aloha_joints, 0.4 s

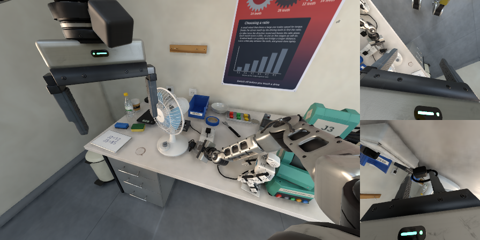R joints 65 52 -122 77 -41 -35 101, 560 -371 46, 88 0 -47, -33 71 -62, 47. L joints 113 7 -73 90 -66 109 -90, 340 -28 483, 0 0 -100, 0 100 0, 110. Torso joints 436. Camera 119 -39 608, 74 -37 -56, -44 -90 0
[1.971, 0.129, -1.268, 1.566, -1.152, 1.901, -1.571, 1.00, 1.133, 0.910, -2.132, 1.336, -0.723, -0.610, 1.769, 0.43, 0.436]

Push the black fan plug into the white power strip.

[1.971, 0.129, -1.268, 1.566, -1.152, 1.901, -1.571, 1.00, 1.122, 0.897, -2.126, 1.309, -0.743, -0.606, 1.782, 0.43, 0.436]
